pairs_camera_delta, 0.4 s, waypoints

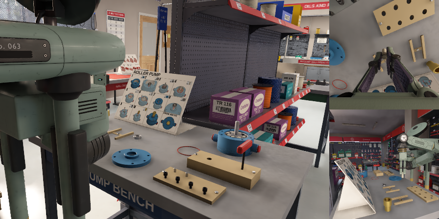R -283 -12 1091, -4 97 24, -50 -23 84, 11. Base. Camera 399, 3 -97 -24

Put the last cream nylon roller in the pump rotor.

position x=+149 y=-3 z=-22 rotation rx=-0.7 ry=+16.2 rz=+3.7 grip=-11 | base forward=+0 left=+0 turn_left=+0.0
